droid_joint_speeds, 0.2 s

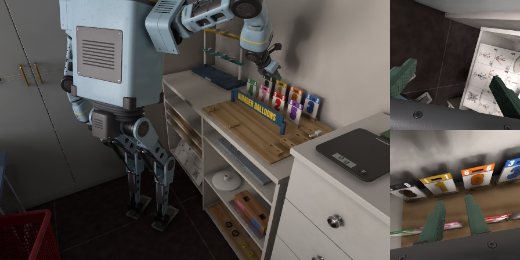R joints 45 119 -72 126 14 -30 109, 321 -621 970, 60 -37 -71, -54 -84 -1, 30. L joints 1 25 -49 45 -137 -22 -114, 132 298 441, 55 -22 -80, 66 -48 58, 110. Torso joints 475. Base. Camera -882 -819 1435, 74 39 -55, 45 -89 -3

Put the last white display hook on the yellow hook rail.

[0.60, 0.16, -0.98, -0.29, -0.78, 0.54, 0.35, 0.73, 0.00, 0.00, 0.00, 0.00, 0.00, 0.00, 0.00, 0.00, 0.000, 0.000, 0.000, 0.00]
